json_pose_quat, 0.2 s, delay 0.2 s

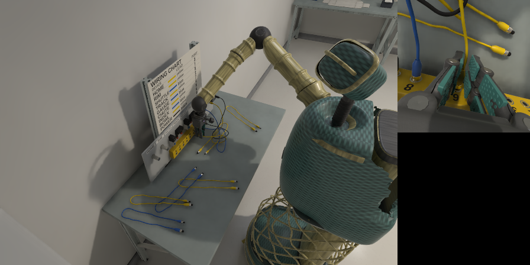R 692 -95 74, 3 0 -100, 7 100 0, 13. Base. Camera 192 824 1109, 35 -63 -70, -90 -44 -5
{"arm": {"position": [0.692, -0.095, 0.074], "rotation": [0.014, 0.033, 0.999, 0.001], "gripper": 0.013}, "base": [0.000, 0.000, 0.000]}

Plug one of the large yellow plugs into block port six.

{"arm": {"position": [0.701, -0.095, 0.074], "rotation": [0.020, 0.033, 0.999, 0.002], "gripper": 0.000}}
